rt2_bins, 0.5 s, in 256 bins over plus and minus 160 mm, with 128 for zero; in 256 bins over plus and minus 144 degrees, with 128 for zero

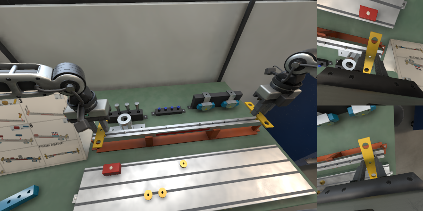R 388 -442 140, 0 0 -100, 0 -100 0, 27. L 387 166 134, 0 0 -100, 0 100 0, 27. Base. Head -7 46. Camera 120 -10 505, 69 -8 -72, -12 -99 0

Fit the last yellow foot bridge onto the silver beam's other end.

0 128 114 114 128 128 128 255 128 137 117 128 128 128 216 128 128 128 128 128
